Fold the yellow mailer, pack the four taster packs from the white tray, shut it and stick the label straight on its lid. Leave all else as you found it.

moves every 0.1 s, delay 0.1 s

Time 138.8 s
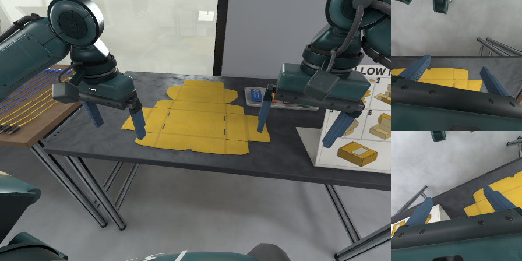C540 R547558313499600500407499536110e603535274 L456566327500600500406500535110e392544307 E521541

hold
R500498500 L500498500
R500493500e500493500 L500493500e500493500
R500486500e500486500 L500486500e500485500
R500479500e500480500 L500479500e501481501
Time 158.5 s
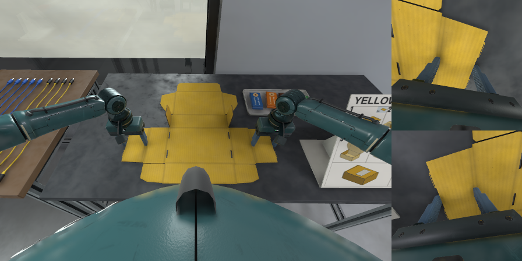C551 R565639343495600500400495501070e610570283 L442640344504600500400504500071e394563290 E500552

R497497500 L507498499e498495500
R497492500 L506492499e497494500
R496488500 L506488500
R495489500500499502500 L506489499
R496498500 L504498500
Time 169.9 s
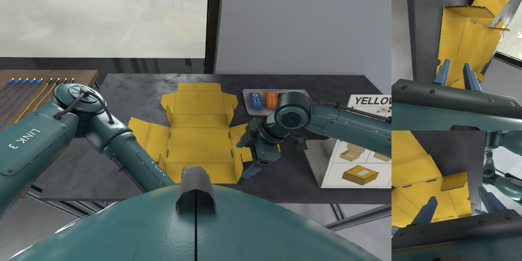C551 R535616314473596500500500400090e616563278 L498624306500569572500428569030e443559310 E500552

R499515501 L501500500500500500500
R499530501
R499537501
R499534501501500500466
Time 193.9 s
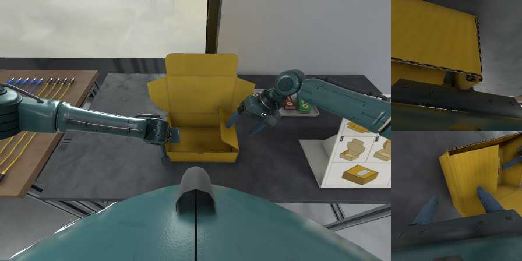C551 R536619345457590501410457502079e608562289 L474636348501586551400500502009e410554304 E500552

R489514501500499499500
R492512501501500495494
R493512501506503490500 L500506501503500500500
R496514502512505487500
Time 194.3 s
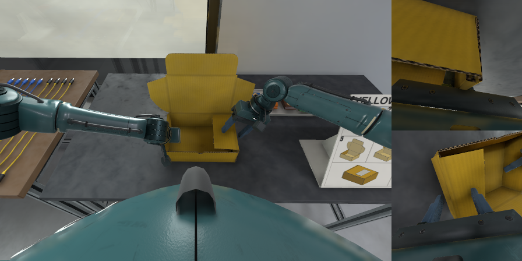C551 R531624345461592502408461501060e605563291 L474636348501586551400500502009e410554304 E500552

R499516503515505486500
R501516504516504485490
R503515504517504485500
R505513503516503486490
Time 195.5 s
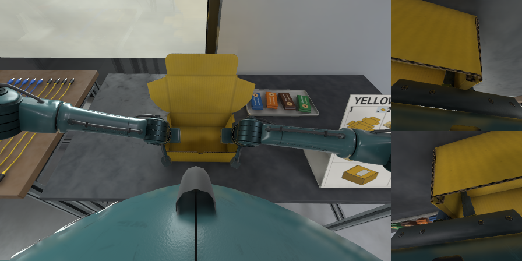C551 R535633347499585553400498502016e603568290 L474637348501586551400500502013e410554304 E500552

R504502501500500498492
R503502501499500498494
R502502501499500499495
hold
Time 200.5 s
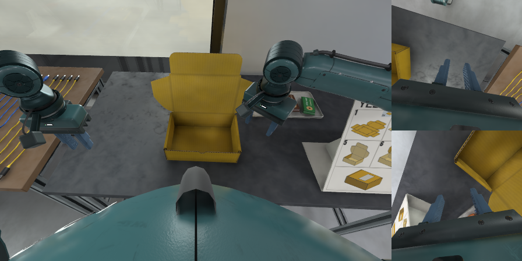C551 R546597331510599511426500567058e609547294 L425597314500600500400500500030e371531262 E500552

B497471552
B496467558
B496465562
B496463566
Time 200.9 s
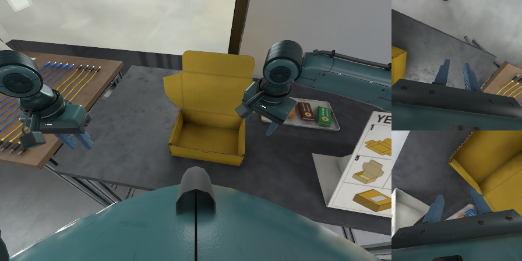C551 R546598331510599511426500567058e609547295 L425597313500600500400500500030e371531260 E500552

B496462567
B496462567
B496462567
B496463565
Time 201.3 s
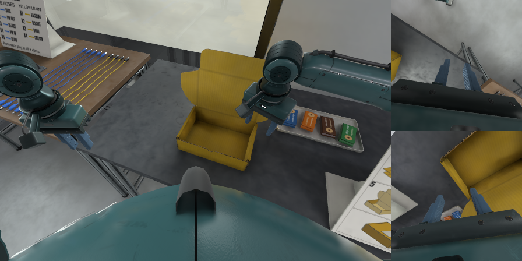C551 R546597331510599511426500567058e609547295 L425597314500600500400500500030e371531260 E500552

B496466561
L500500500 B496468557
B497472551
B497476543
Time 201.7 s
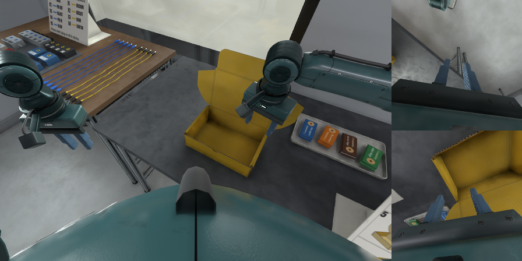C551 R546597331510599511426500567058e609547295 L425597313500600500400500500030e371531261 E500552

B498481534
B498485525
B499491516
B499496507
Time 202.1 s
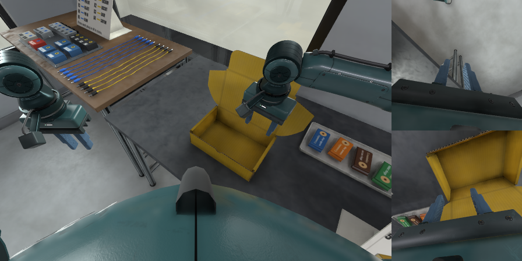C551 R546598331510599511426500567058e609547293 L425597313500600500400500500030e370531263 E500552

hold
hold
hold
hold
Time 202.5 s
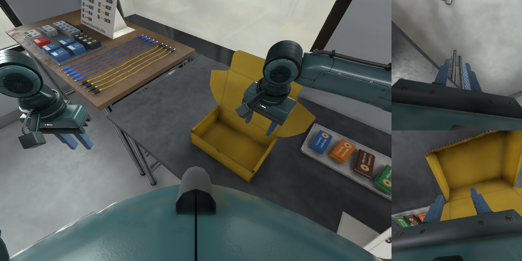C551 R546598331509599511426500567058e609547293 L425597313500600500400500500030e370531264 E500552

E492499
E468496
E435491
E403486
E384483
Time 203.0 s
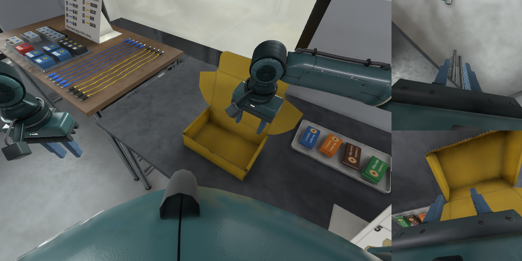C550 R530598337508599512417500555058e598548308 L414597301500600500401500485030e367531243 E491550

E382483
E399485
E432490
hold
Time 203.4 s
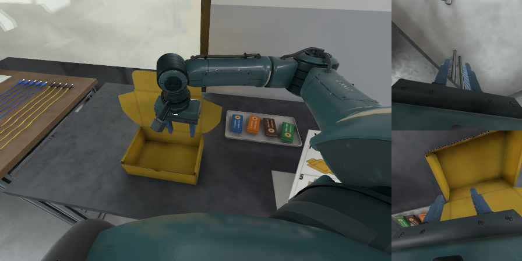C546 R479599338502599514401500512058e553549343 L391599253500600500418500442030e375533181 E465546

hold
hold
hold
hold
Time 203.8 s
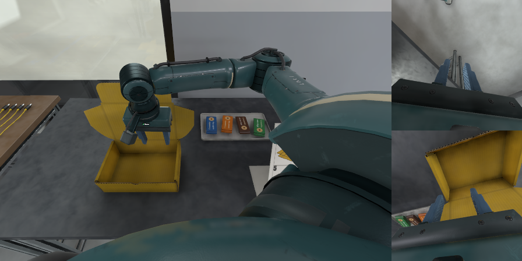C545 R471600336500599514400500504058e543549347 L390599244500600500423500436030e380533171 E460546

hold
R523500507502496501500
R545499515504492502500
R559499519504490502500
R558499519504491501500
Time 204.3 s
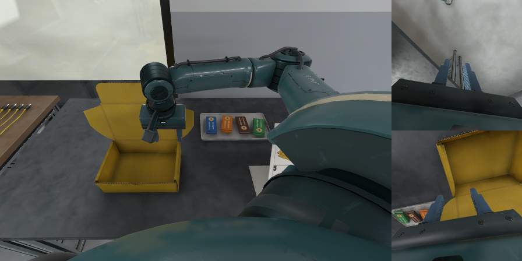C545 R485599341497598518400498494058e561548344 L390599244500600500423500436030e380533171 E460546

R556500519504494500500
R555500522504496500500
R552502527502499500500
R548505534500502500500
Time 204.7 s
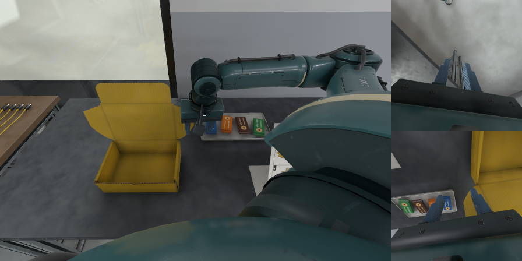C545 R508600350495597523401498488058e586542333 L390599244500600500423500436030e380533171 E460546

R536510543497505500500
R524515550496506500500
R512520553495507500500
R505523554496506500500
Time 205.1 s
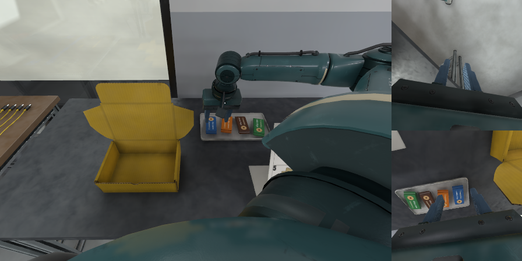C545 R520605369496598518400497496058e590541330 L390599244500600500423500436030e380533171 E460546

R498525553497505498500e472510520
R495525548498504496500
R494515531
R497507511
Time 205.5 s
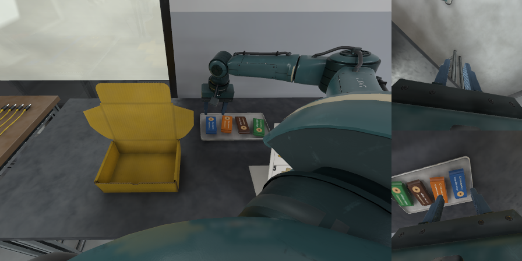C545 R519615388500599514400500501058e579546337 L390599244500600500423500436030e380533170 E460546

R499500501
R500500499500500500500
R499500500
hold
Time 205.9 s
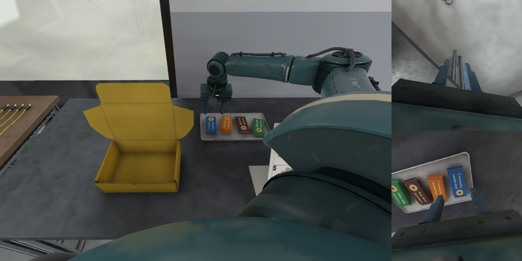C545 R519615388500599514400500501058e579546337 L390599244500600500423500436030e380533171 E460546

hold
hold
R499499500
R499499501
hold
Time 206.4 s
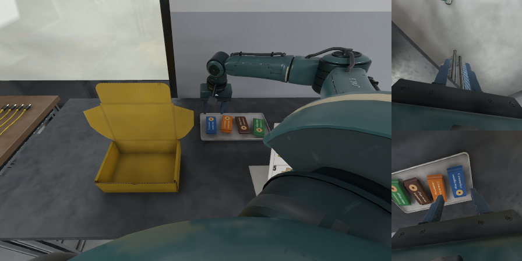C545 R518615388500599514400500501058e578546338 L390599244500600500423500436030e380533171 E460546

hold
hold
R499523500500502500500
R498545501500503500500
R499552501
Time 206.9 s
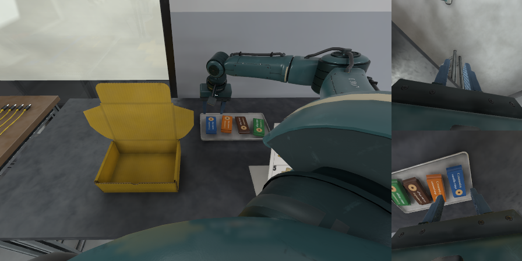C545 R518621389500599514400500503058e576549339 L390599244500600500423500436030e380533171 E460546

R500540501
R500528500
R500520500
R500512500
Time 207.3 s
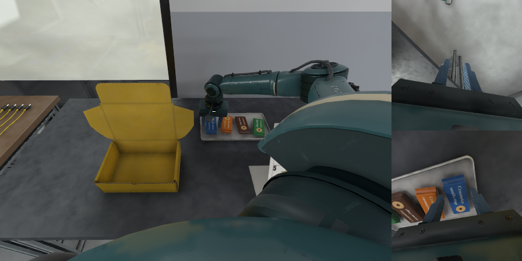C545 R518636389501599514400500504058e573554339 L390599244500600500423500436030e380533171 E460546

R500506499500500500479
hold
hold
hold
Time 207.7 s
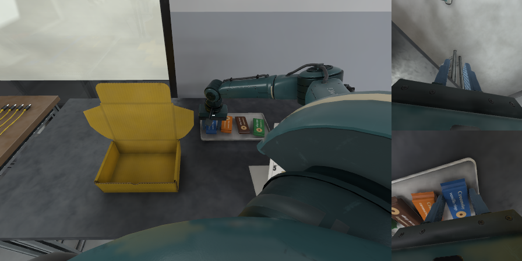C545 R518639389501599514400500504048e572554339 L390599244500600500423500436030e380533171 E460546

hold
hold
R500497500
R500484500
R501469497
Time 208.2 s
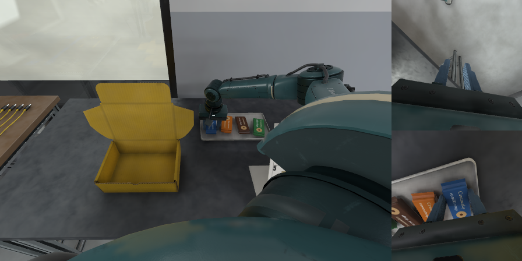C545 R518638389501599514400500504047e573554339 L390599244500600500423500436030e380533171 E460546

R506460480500499503500
R510459461500497506500
R511462446500495506500
R506467440498494505500
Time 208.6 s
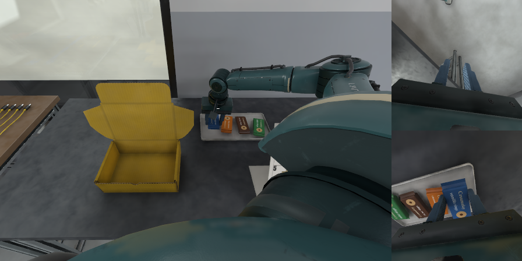C545 R520622378495599515400495501047e587545332 L390599244500600500423500436030e380533171 E460546

R498475437496493503500
R489482436495492501500
R478491437494491498500
R467497440493490496500
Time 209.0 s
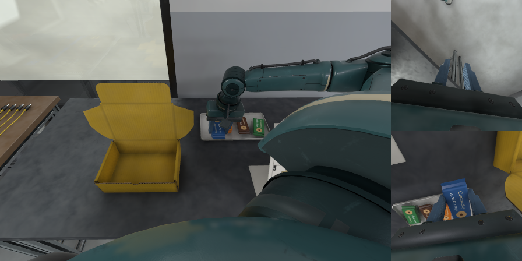C545 R518612353490599510401491491047e593541327 L390599244500600500423500436030e380533171 E460546

R455500448493489495500e460518530
R448501460496491495500e445519535
R441500472500494497500e435519533
R437499482502497498500e430519527
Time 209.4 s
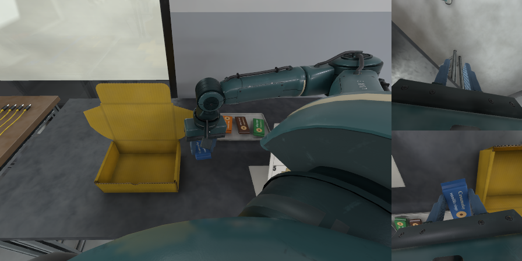C545 R499612333497600502402497479047e572549340 L390599244500600500423500436030e380533171 E460546

R434499490503501500500e427516519
R432501495504504500500e426513512
R433502500505507500500e428511504
R433504504505510501500e432507498
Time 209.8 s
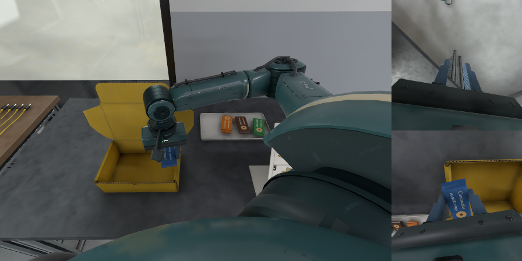C545 R472611329498600507402500481047e542555346 L390599244500600500423500436030e380533171 E460546

R433507506505512501500
R437508507505513501500
R460506505503509501500
R485502503
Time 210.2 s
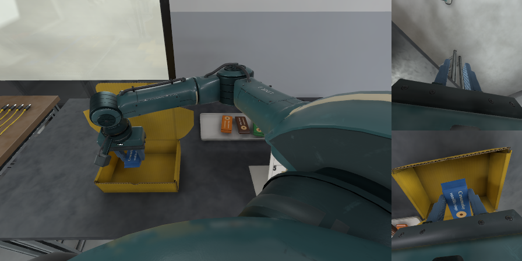C545 R446614331500599513400501498047e518557342 L390599244500600500423500436030e380533171 E460546

hold
hold
hold
hold
